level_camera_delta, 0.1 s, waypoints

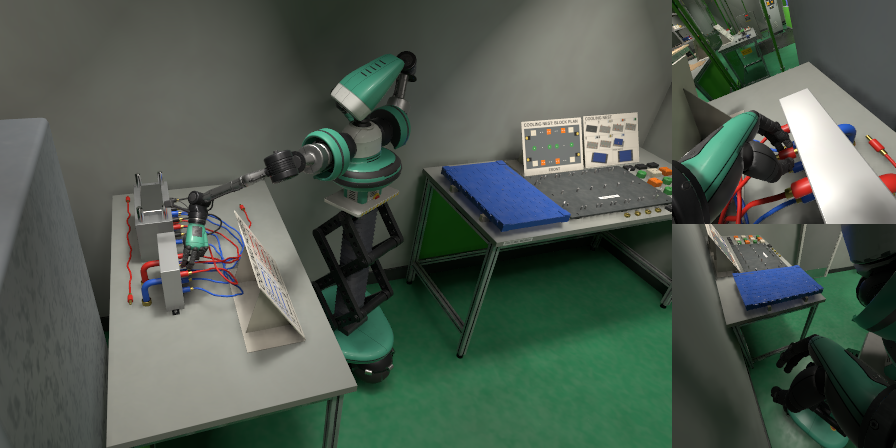R 182 953 2231, 9 87 48, 90 14 -40, 29, tips 15 25 124, 24 69 125, 6 68 125, -10 40 66, -21 39 59. L -435 1109 1345, -30 94 -17, -36 5 93, 12, tips 14 -33 124, 23 -60 125, 5 -62 125, -10 -43 56, -22 -42 51. Base. Camera 2093, 4 56 83, 100 -8 0

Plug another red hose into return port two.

R499500500499499500501t500499500i500501500m500501500r500500500l500500500 L502501500501497503488t500501500i500499500m500499500r500500500l500500500 B500500501
